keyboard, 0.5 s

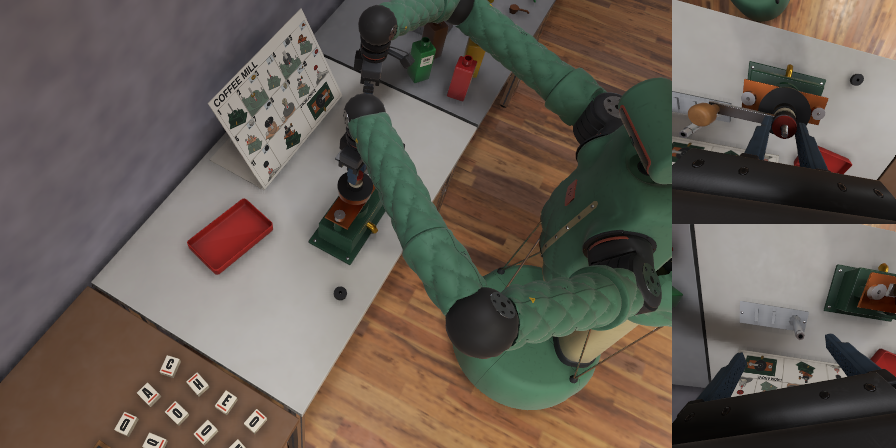R 136 1137 1077, 0 100 0, -15 0 -99, 110. L 100 1153 823, 0 100 0, -51 0 -86, 34. Camera 1384, 4 86 51, 100 -4 0

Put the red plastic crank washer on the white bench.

L> r1 z5
